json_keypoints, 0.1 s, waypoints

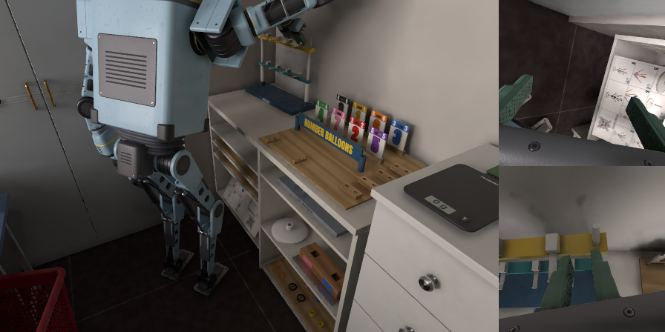R 545 -333 1102, 62 -29 -73, -38 -92 5, 22. L 132 298 441, 55 -22 -80, 66 -48 58, 110. Base. Camera -882 -819 1435, 74 39 -55, 45 -89 -3
{"right": {"points": [470.7, -297.9, 1190.3, 552.5, -313.5, 1101.4, 536.7, -352.2, 1103.5]}, "left": {"points": [65.6, 324.5, 537.5, 174.5, 266.6, 479.1, 89.2, 328.6, 403.2]}, "base": [0.0, 0.0, 0.000]}

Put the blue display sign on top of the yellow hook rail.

{"right": {"points": [437.5, -339.0, 1185.7, 516.1, -344.8, 1092.9, 505.4, -385.2, 1095.8]}, "left": {"points": [66.6, 324.8, 537.6, 174.9, 266.7, 478.4, 89.2, 329.0, 403.1]}, "base": [-0.1, 0.8, 0.000]}
